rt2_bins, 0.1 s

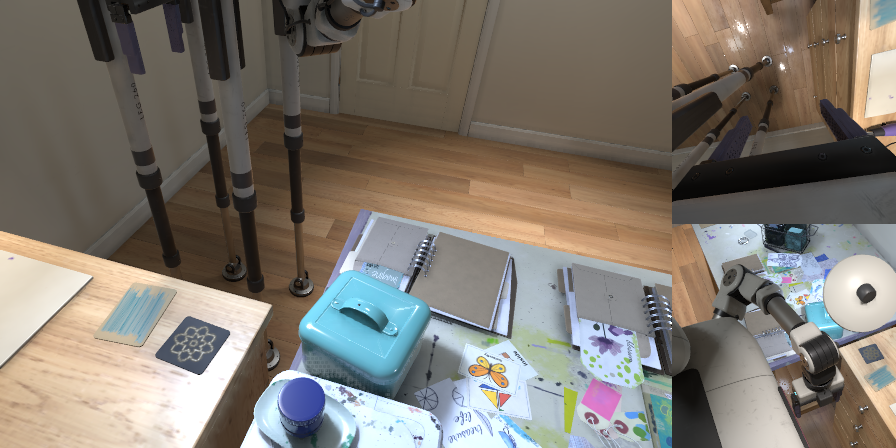R 91 -322 286, 0 0 -100, 0 -100 0, 96. Camera 563 -915 528, -21 74 -63, 95 30 3

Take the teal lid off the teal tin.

0 137 128 121 128 128 128 125
